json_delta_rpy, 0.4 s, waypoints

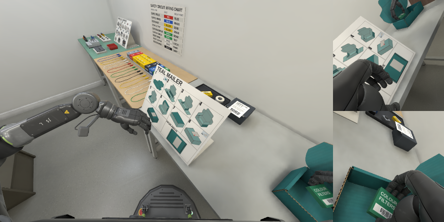R 133 -517 931, 0 0 -100, 98 20 0, 51, tips 16 12 125, 21 78 125, 3 78 125, -12 77 122, -28 74 109. L 340 114 967, 0 -26 -96, 0 96 -26, 38, tips 15 -20 124, 21 -73 125, 4 -73 125, -12 -73 121, -28 -75 109. Base. Camera 89 0 1383, 67 1 -74, 1 -100 0

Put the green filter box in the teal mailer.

{"right": {"position": {"x": -2.7, "y": 1.7, "z": -47.0}, "rotation": {"roll": 0.0, "pitch": -0.1, "yaw": 0.5}, "grip": 0.38, "thumb": {"thumb_x": 0.6, "thumb_y": 15.6, "thumb_z": -1.5}, "index": {"index_x": -0.1, "index_y": -8.9, "index_z": -1.1}, "middle": {"middle_x": -0.1, "middle_y": -3.4, "middle_z": -0.5}, "ring": {"ring_x": -0.2, "ring_y": -3.0, "ring_z": 0.1}, "little": {"little_x": 0.1, "little_y": 0.7, "little_z": 0.0}}, "left": {"position": {"x": -0.1, "y": 0.1, "z": 0.1}, "thumb": {"thumb_x": 0.3, "thumb_y": -0.4, "thumb_z": 0.0}, "ring": {"ring_x": 0.1, "ring_y": 0.7, "ring_z": 0.1}, "little": {"little_x": 0.0, "little_y": 0.7, "little_z": 0.1}}}
